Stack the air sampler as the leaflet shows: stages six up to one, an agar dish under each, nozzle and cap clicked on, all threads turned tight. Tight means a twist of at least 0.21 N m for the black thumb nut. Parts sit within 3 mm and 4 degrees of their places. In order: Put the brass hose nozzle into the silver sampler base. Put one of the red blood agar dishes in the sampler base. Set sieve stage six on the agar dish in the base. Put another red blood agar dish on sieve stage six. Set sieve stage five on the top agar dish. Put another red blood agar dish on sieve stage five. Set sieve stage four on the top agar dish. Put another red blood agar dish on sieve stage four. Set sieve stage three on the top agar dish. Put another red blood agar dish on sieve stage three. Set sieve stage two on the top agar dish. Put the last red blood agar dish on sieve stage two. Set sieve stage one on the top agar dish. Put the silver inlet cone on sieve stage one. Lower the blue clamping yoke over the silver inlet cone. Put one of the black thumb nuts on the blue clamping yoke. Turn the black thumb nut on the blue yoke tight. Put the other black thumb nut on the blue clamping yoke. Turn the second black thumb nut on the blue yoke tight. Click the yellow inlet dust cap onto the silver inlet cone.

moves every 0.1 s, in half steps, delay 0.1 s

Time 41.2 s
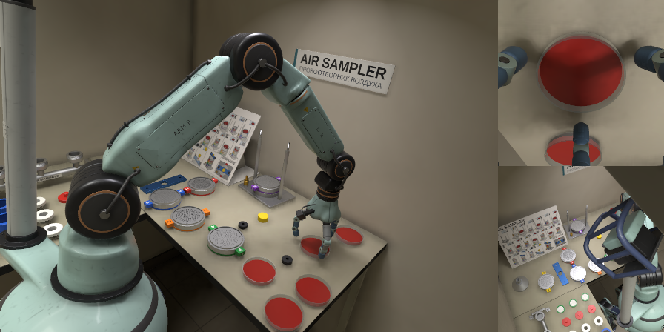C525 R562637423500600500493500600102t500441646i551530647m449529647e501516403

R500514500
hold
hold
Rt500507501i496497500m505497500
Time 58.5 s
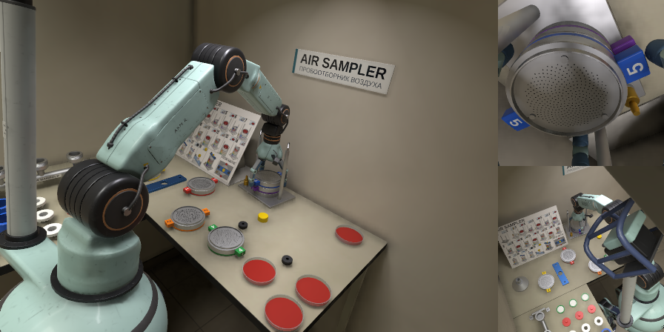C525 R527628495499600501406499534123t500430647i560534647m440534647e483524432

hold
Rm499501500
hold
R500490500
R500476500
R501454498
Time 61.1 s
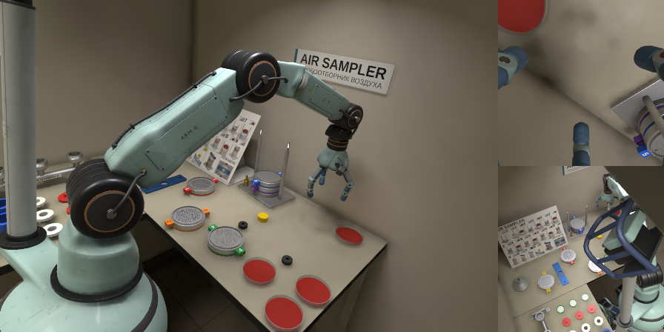C525 R574615455499600500416499553102t500441647i551529647m449530647e501524414

R572558439501510498500
R564552445499508497500
R557544451499508497500
R543532463
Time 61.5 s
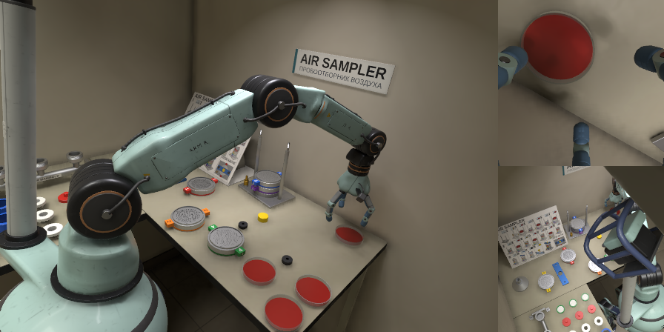C525 R588627442500600500419500559102t500441647i551529647m449530647e512535410

R529524474500504500500
R517514486
hold
R500500500
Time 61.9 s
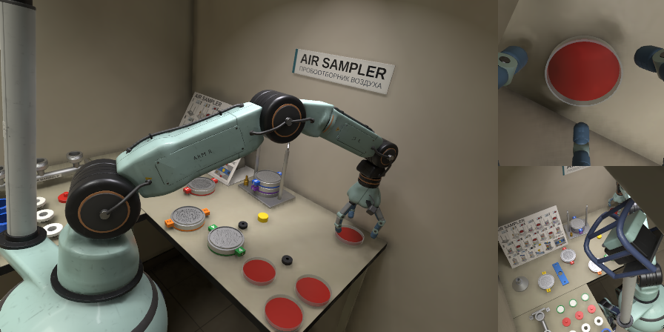C525 R594632437500600500421500561102t500441647i551529647m449530647e517542407

hold
hold
R498508506
R498518512
R498528514
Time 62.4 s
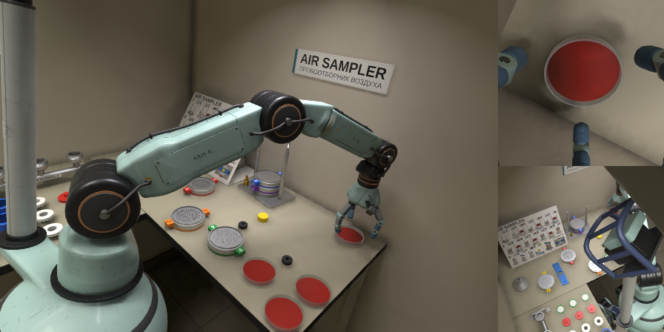C525 R594633438500600500421500561102t500441647i551529647m449530647e517542407

R498534512501500498500
R499532508
R499528502
R500518500
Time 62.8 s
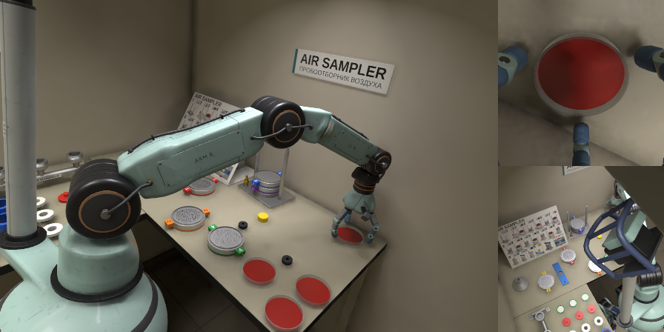C525 R594639440501600500421501561102t500441647i551529647m449530647e518546409

hold
hold
Rt500508500i493496500m506496500
Rt500512500i490494500m509494500
Ri490494500m509494500
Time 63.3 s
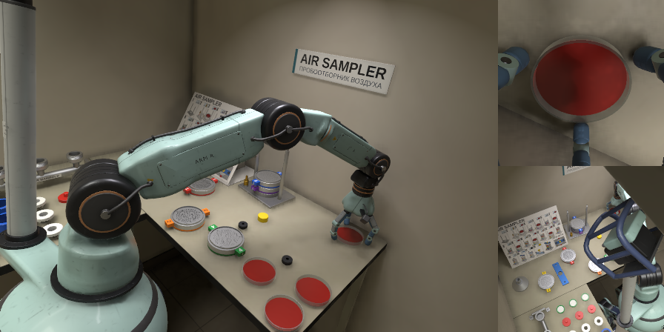C525 R594641440501600500421501561095t500445647i548528647m452528647e518547409

Rt500506500i496498500m504498500
Rt500497500i495497500m505497500
Rt500504499i487493498m513493498
Rt500511498i479488496m520488496
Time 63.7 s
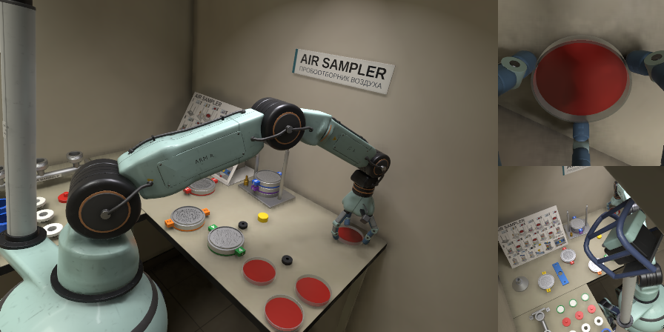C525 R594641440501600500421501561087t500448647i544525647m455525647e518547409

Rt500514498m520489496
hold
hold
R498488499
R496474501
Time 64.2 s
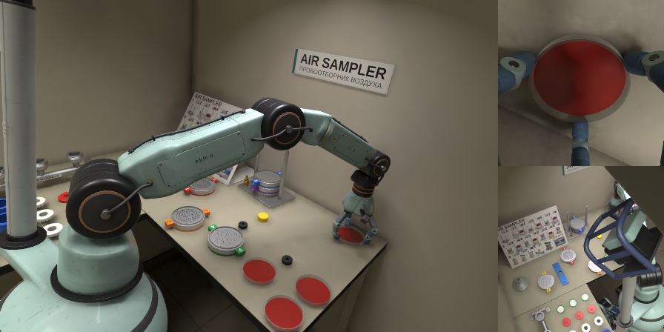C525 R593641440501600500421501561084t500449646i543524646m457524647e518547409

R480464504500504500500
R462466509500508500500
R436472515500512500500
R416480520499516502500
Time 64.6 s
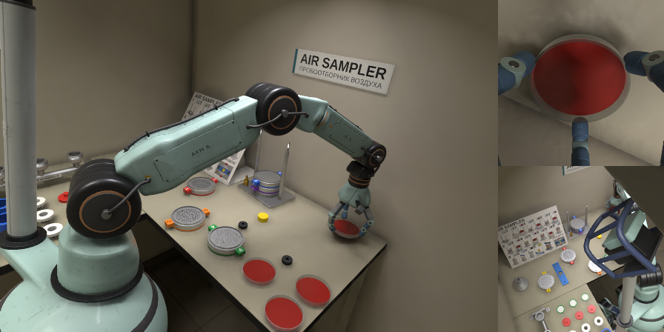C525 R587634441501600500424501564084t500449646i543524646m457524647e514539409

R405480522499518502500
R398480524500520500500
R393480525500522500500i482489497
R396482524499520502500
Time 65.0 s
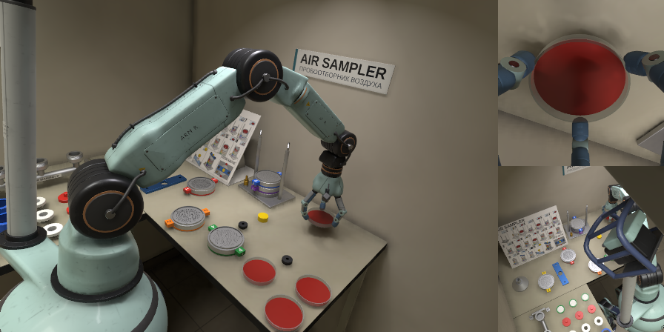C525 R566629447502600500434501575084t500449646i543524646m457524647e502522412

R398482524499520502500
R398482524499520502500
R396482524499520502500
R394480523499520502500m518489497
